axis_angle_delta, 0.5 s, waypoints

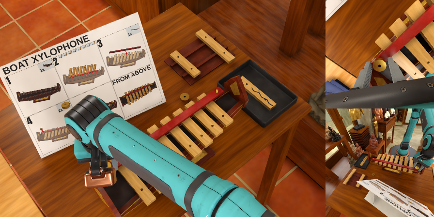R 705 218 141, 1 0 -100, -40 -92 0, 38. Camera 160 292 1140, 52 -24 -82, -49 -87 -5

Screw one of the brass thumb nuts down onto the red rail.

position: 0.1 0.0 -0.1; rotation: 0.00 0.00 1.00 12.2; gripper: 2.0
